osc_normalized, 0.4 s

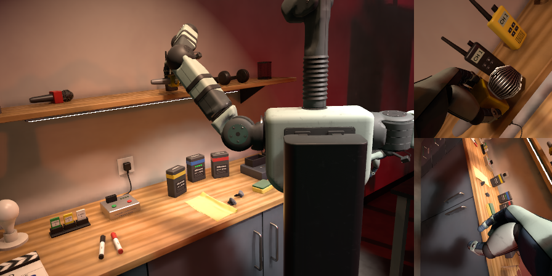R 411 -252 1018, 18 12 -98, 8 99 14, 13, tips 13 22 105, 13 57 105, 5 37 62, -8 34 55. L 512 527 1413, 21 15 -97, -78 -56 -26, 45, tips 12 -11 105, 18 -69 105, 3 -69 105, -11 -65 103. Camera -874 137 1514, 95 18 -25, 17 -98 -6

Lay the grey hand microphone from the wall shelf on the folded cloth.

[-0.007, 0.002, 0.002, 0.000, 0.000, 0.000, 0.69, 0.000, 0.000, 0.000, 0.000, 0.000, 0.000, 0.000, 0.000, 0.000, 0.000, 0.000, 0.000, -0.081, -0.511, -0.137, -0.001, -0.010, -0.420, 0.25, 0.009, -0.003, -0.005, 0.000, 0.000, 0.000, 0.000, 0.000, 0.000, 0.000, 0.000, 0.000]
